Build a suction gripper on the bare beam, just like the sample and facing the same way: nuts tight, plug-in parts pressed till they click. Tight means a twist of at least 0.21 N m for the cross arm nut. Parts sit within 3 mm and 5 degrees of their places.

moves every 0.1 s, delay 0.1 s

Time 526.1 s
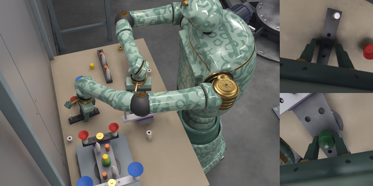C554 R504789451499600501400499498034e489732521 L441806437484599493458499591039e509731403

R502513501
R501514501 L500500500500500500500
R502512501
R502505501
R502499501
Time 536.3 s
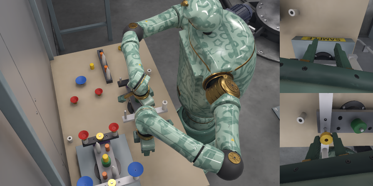C554 R512775427513599510448499586029e500726494 L513765374500600501511501401040e575720338

R500500500 L501500500499500500500
hold
hold
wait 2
R500503500
R500507500
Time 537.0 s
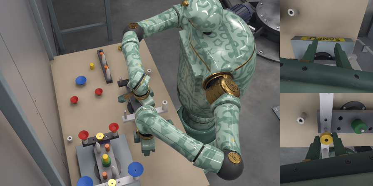C554 R512775427513599510448499586029e500727494 L513765374500600500511500401040e575720338

R500508500
R501507500
R501507501
R501508501
R501507500
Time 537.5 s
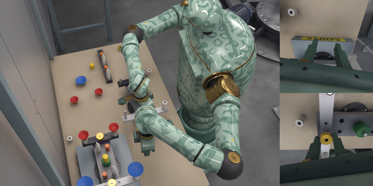C554 R511780427513599510448498586029e500729494 L513765374500600500511500401040e575720338

R501505500
hold
hold
R501501500500500499510
R501501500500500499509
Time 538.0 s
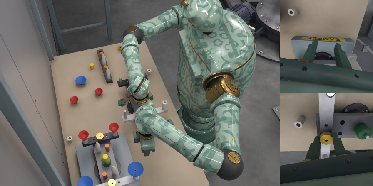C554 R511782427513599510448498586034e500731494 L513765374500600500511500401040e575720338

R501498500
R500486502
R499476506499499501500 L500499502500498500500
R494475523499493501500 L500501510500491500500
R489479542499487501512 L500503520500482500500
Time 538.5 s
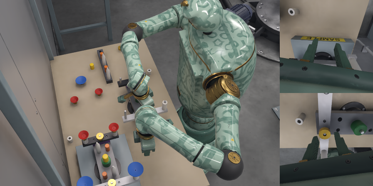C554 R511775429513599509447499585038e499728495 L513765375500600500514500401040e575719338

R485489554499484502500e480492550 L500505531500471500500
R484498558499483502500 L501507539500463500500
R484502559499482501500 L502509541500460500500
R484502560499482501500 L501508542500459500500
R484502560499482502500 L501508543500459500500
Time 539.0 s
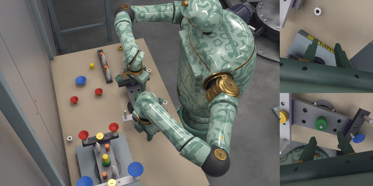C554 R503772458507599509424500564050e490723521 L513769393500600500569500427040e565719340

R484502560499482501500 L501508543500459500500e466499514
R485502559499482501500 L501509543500458500500
R485502559499482501500e512499560 L501508542501459500500
R485503559499482501500e518498562 L502508540501461500500
R485503559499482501500e524497561 L501508537500464500500
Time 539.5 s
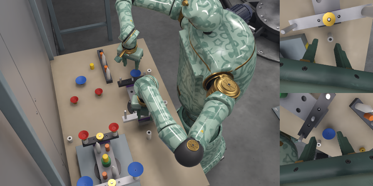C554 R495773490502600507407500536050e492721554 L514774416500600500600500495040e545720349

R485504559499482500500e529498558 L501506529500472500500
R485508558499482500500e532504553 L501503519501481500500
R486516555499483500500e534508548 L501501509501490500500
R487523553499483500500
R487526552499484500500
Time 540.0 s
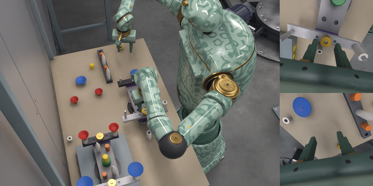C554 R487779520500600503400500504050e507722584 L514776427500600500594500533040e534723357

R488528551499485500500
R489527548499485500500
R490525544499486500500
R492518533499490500500
R495512522500494500500
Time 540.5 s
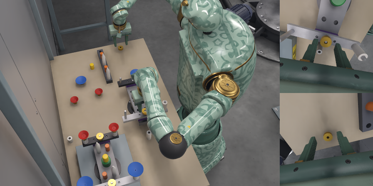C554 R481793546500600500403500476050e525728600 L514776427500600501595500533040e534723357

R497505510
R499502503
hold
L500500500
R501499500
hold
R501505500 L501503500
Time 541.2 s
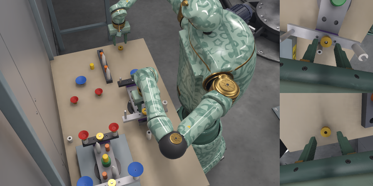C554 R480795550500600500404500473050e528729602 L514776427500600501595500533040e534723357

R502516501 L500509500
R502522501 L500513500
R501522500 L500512500
R501516499 L500509500
R501508499
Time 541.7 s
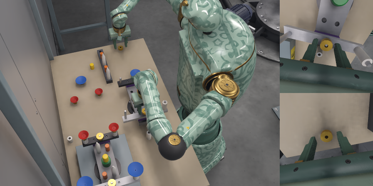C554 R480803550500600500404500473050e527732602 L514781427500600501595500533040e533726357

R500502500 L500501500
hold
hold
R500500500500499500460 L501500500500500500460
R500500500500499500460
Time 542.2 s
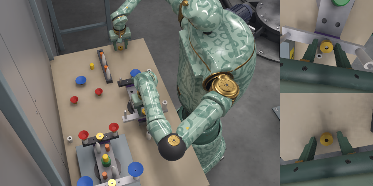C554 R480806550500600500404500473050e527732601 L513782427500600501595500533040e533727357

R501499500500500500462
L500499500
hold
hold
R501488495500497500500
R503476488500492500500
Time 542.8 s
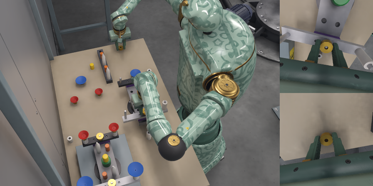C554 R480806550500600500404500473028e527732601 L514782427500600501595500533028e533727357

R506469474500482500500
R509467460500472500500
R512468451500466500500e471482478
R513471448500464499500
R513473447500463499500
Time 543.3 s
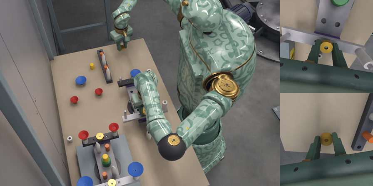C554 R484790533499600500422499438028e519726596 L514782427500600501595500532028e533727357

R513474446500463499500
R513475445500462500500
R513476444499461500500
R514483442499460499500
R514491441499460499500
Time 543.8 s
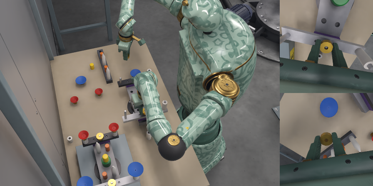C554 R490776504499600501481501402027e501716575 L514782427500600501595500532028e533727357

R513498446500463499500
R511502452499468500500
R509503464499476500500
R506503477499484500500
R502501488499492500500
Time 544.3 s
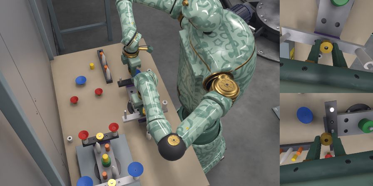C554 R497775478499600501542502409027e492712549 L514782427500600501595500532028e533727357

hold
hold
hold
R501500500
R501501500
R501503500
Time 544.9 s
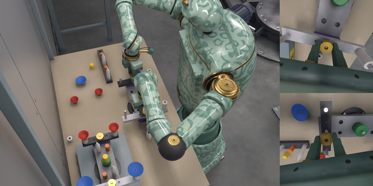C554 R497775475499600500548501412027e491712546 L514782427500600501595500532028e533727357

R500506500
R500508500
R501508500
R501507500
R500507500
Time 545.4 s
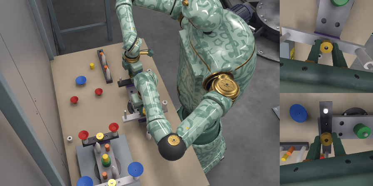C554 R497779475499600501548501412027e491714545 L514782427500600501595500532028e533727357

R500507500
R501505500
R501502500
R501500500
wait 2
R501500500500524500500 L500499499500524501500
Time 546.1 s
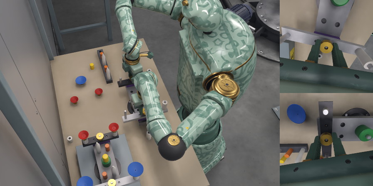C554 R497782475499600501548501412027e491715545 L514782427500600501595500532028e533727357

R501500500500548499500 L500499499500548501500
R500500500499557499500 L500499499500557500500
R500499500499559500500 L500499499500558501500
R500499500500559500500 L500499499500558501500e501484502
R500499500499558500500 L500499499500559501500
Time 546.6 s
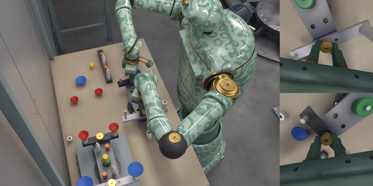C554 R497782475500600501472500404027e490720546 L514782427500600501590501456027e534723357

R500499500499558500500 L500499499500559501500
R500499500500558500500e499516501 L500499499500558501500
R500499500500558500500 L500499499500559501500
R500499500499558500500 L499499500500559501500
R500499500499559500500 L499499500500559501500
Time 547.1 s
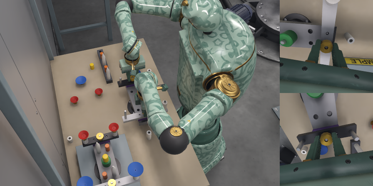C554 R497782475500600500402500480027e489728546 L514782427500600501503501400027e534716358

R499499500500558500500 L499499500500559501500
R499499500500558500500 L499499500500559501500
R499499500499558500500 L499499500500559500500
R499499500499558500500e501519498 L499499500500559500500e502488502
R499499500499559500500 L499499500500559500500
